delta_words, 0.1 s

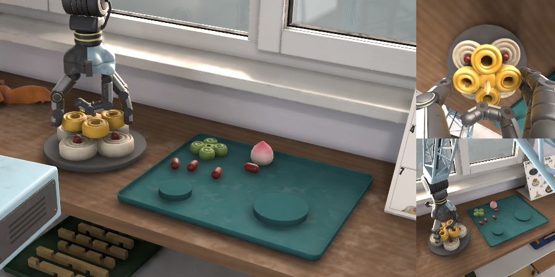R -250 626 1449, 0 100 0, 99 0 14, 138, tips 0 -80 176, 30 78 180, 0 81 180, -30 -25 119. Camera 716, 1 42 91, 100 -2 0

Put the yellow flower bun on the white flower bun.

R left 1 down 5 tipaway 0 close 15t500512503i500490502m500488503r500500500
